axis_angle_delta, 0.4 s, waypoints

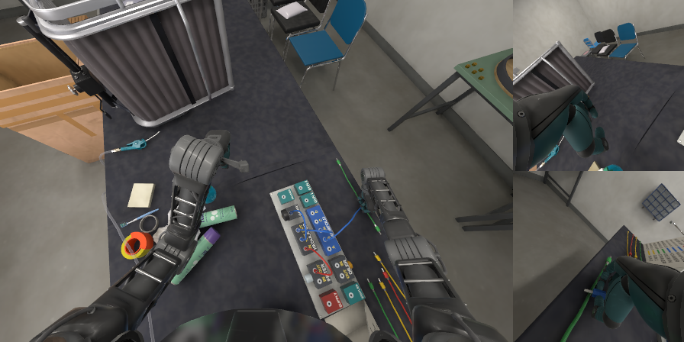R 368 -538 11, -5 9 -99, -89 -46 0, 1, tips 16 34 106, 21 57 107, 6 44 71, -10 41 63. L 451 91 419, 0 0 -100, -100 0 0, 11, tips 18 -28 106, 18 -65 107, 6 -43 75, -10 -41 66. Base. Head 0 69. Camera 216 0 895, 36 0 -93, 0 -100 0

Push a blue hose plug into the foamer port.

right position: 0.1 0.0 3.3; gripper: 0.0; thumb: 0.4 1.6 -0.9; index: 0.0 -1.6 -0.9; middle: 0.0 0.0 -0.4; ring: 0.0 0.0 -0.4
left position: 0.0 0.0 0.0; gripper: 1.1; thumb: 0.0 0.1 0.0; index: 0.0 0.0 0.0; middle: 0.0 0.0 0.0; ring: 0.0 0.0 0.0
base: 0.0 0.0 0.0
